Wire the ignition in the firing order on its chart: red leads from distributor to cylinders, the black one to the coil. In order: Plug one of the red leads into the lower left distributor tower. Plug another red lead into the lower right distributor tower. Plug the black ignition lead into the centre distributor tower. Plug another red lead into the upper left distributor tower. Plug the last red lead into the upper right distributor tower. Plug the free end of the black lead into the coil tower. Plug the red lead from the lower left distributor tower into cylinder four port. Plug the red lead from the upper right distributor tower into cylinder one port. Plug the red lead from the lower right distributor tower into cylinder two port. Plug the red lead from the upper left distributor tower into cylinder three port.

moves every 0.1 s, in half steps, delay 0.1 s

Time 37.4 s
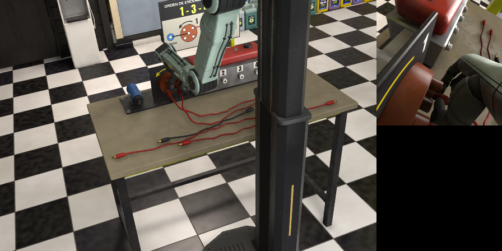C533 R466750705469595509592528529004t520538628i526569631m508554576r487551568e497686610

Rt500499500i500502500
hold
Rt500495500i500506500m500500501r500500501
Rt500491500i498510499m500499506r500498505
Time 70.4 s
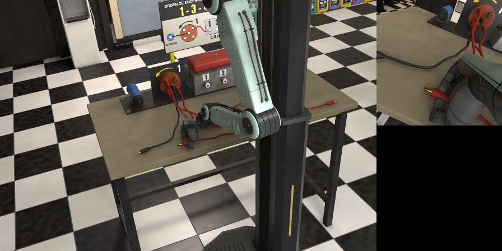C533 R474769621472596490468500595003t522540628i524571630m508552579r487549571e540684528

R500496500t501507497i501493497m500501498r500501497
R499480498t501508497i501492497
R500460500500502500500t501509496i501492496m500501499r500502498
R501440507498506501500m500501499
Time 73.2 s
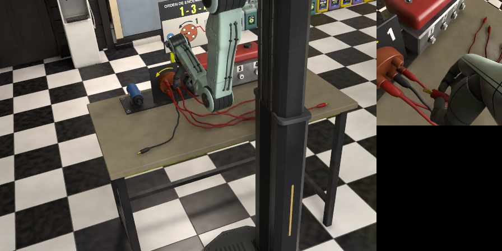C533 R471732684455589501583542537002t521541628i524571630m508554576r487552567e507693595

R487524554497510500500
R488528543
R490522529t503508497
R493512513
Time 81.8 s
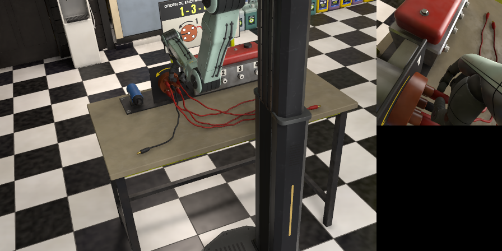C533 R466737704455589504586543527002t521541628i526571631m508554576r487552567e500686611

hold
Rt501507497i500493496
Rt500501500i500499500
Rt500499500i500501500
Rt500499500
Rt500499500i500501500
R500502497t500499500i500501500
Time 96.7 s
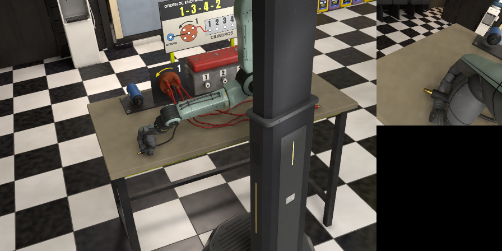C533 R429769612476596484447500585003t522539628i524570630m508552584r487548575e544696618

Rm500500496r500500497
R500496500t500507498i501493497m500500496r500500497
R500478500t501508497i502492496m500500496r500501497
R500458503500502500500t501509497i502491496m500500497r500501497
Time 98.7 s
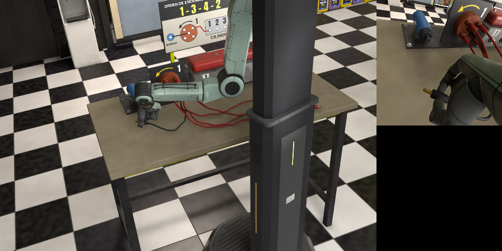C533 R428752644471596501540511591003t522539628i525570631m508554576r486551567e521695616

R497494538496536498500
R497494538497536497500
R497494538497536497500
R499494540496538498500
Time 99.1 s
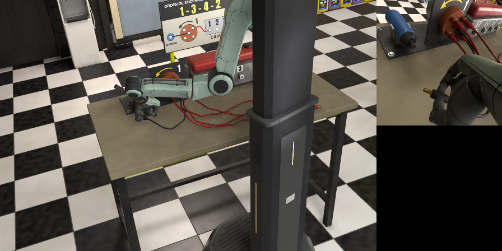C533 R427751653473596506564513576003t522539628i525570631m508554576r486551567e512693618

R497494541496538498500
R496494539496536498500
R497494538496534498500t502509496
R499496540497536500500
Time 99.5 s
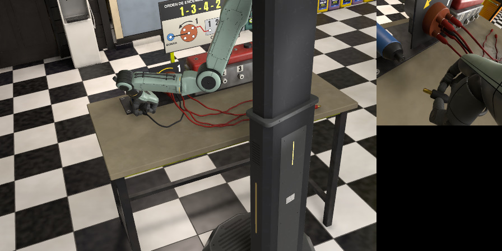C533 R427750662477597510583514555003t522539628i525570631m508554576r486551567e502689623

R498496542496536501500
R496500547496532501500
R490516552497522497500
R484530554498512494500
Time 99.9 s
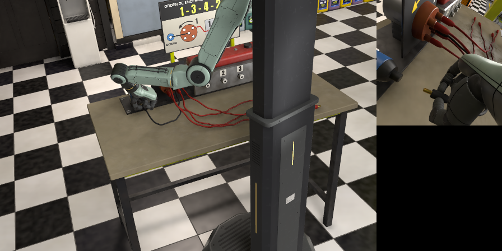C533 R426750671479597513592516535003t522539628i525570631m508554576r486551567e495686627

R484530547
R488522533
R494510515
hold
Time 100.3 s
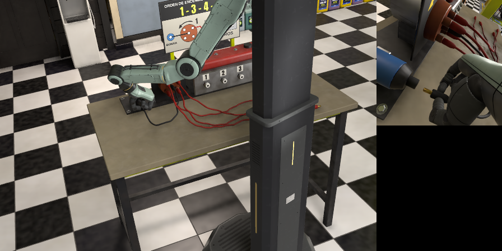C533 R423756680482598512594514531003t523539628i525570631m508554576r486551567e486680634

hold
hold
hold
hold
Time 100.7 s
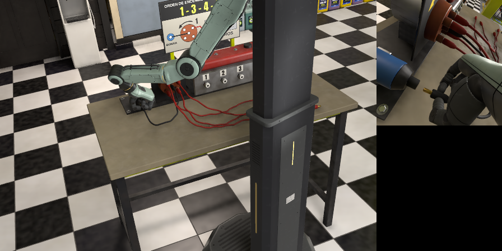C533 R423756680481597513594514531003t523539628i525570631m508554576r486551567e486680633

hold
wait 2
R500498510
R498496520
R497496518
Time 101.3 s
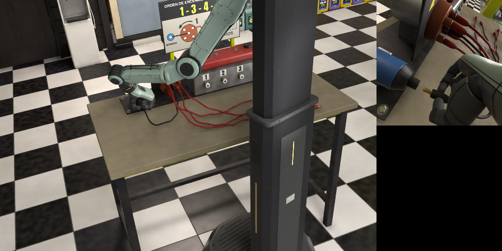C533 R423756681481597513594514531003t523539628i525570631m508554576r486551567e486680634

R496498514
R497498513
R496498511
R498500507
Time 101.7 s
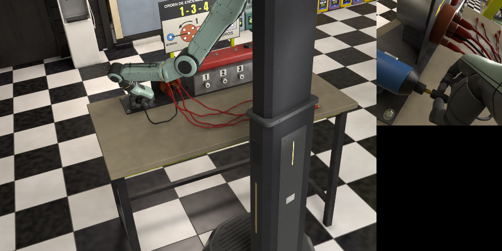C533 R422756684481597513594514532003t522539628i525570631m508554576r486551567e484679636

Rt503509497
hold
R501500504500502500500
hold
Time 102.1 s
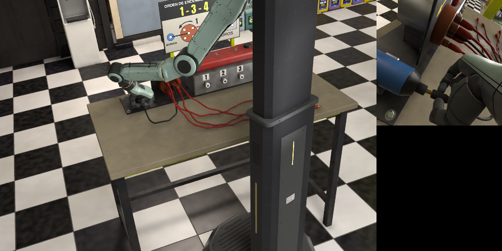C533 R422756684481597513594514532003t522539628i525570631m508554576r486551567e484678636

hold
hold
R493498511500504500500t504511495i501490495
R488498517500506500500t504513494i502488494
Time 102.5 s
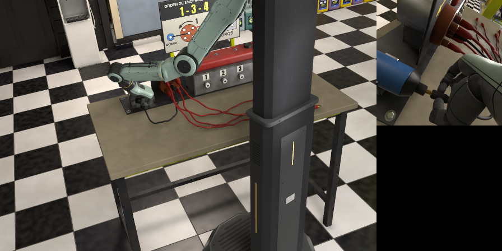C533 R422756685482597513594514530003t522539628i525569630m508554576r486551567e483677636

R486498521500506500500t504514494
R488498520
R485494523498502501500i502487493
R485496525t502513495
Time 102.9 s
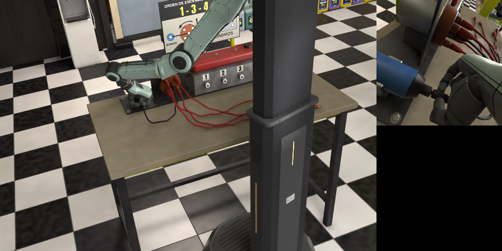C533 R420756687483598514595513527002t522540628i525570631m508554576r486551567e480675638

R485496525
R485496525
hold
hold
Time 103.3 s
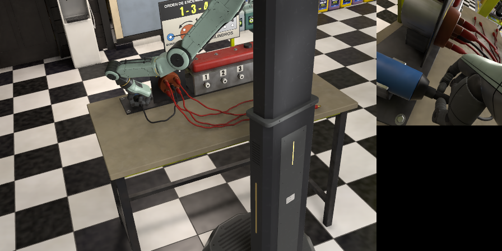C533 R420755689483598513596513526002t518541628i525570631m508554576r486551567e477672640

R490500510
R495500504
R500502500
R502502496
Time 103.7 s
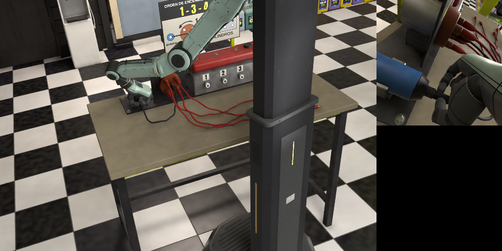C533 R420755688482597514595514527002t519541628i526570631m508554576r486551567e479674639

R503504495
R503504495
R503502495
R503502495500500500500
hold
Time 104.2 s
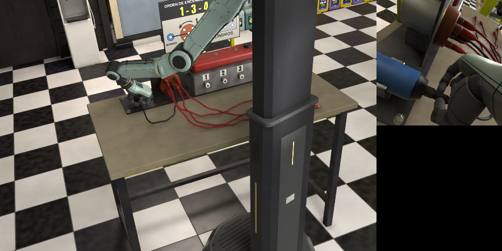C533 R420755688482597513595514527002t520540628i526570631m508554576r486551567e480675639

hold
Rt501507497i500493497
Rt499500500i500499500
R503504495t500499500i500501500
hold
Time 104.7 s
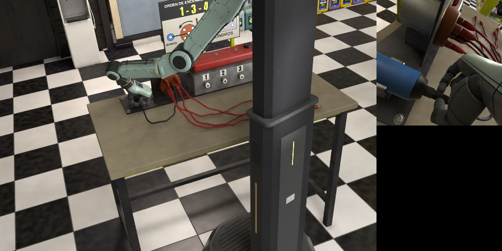C533 R420755688482597514595514527004t520539629i526570631m508554576r486551567e480675639

Rt500499500i500501500
Ri500501500
Rt500495500i500505500m500500501r500500501
Rt500492500i498511499m500499506r500498506
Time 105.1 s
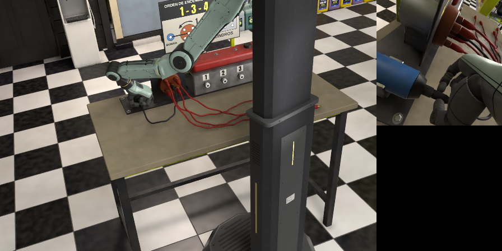C533 R420756687482597513595514527007t521537629i526573631m508554576r486551567e480675638

R501500502t501491501i498509499m500500507r501497508
Rt501497500i498504499m500500507r501497508
Rt501502500i499500500m500500507r501499506
Rm500499506r500500504
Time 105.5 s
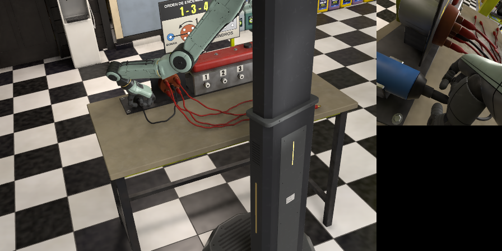C533 R420756687482597513595514527017t521530629i523581630m508553585r487548576e480675638

R502490499r500500503
R506470495m500500502r500500502
R511458488501500504500
R516458479503500510500
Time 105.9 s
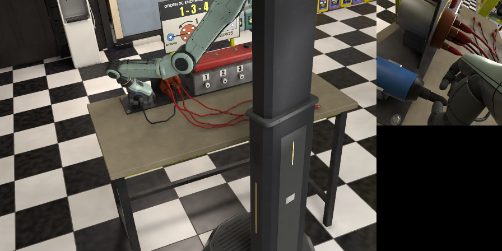C533 R421752687481597514595515527015t522532629i523581630m508552589r487548579e482676638

R521460472504502512500
R535466477506506513500
R562482494507512515500
R586496508507518518500
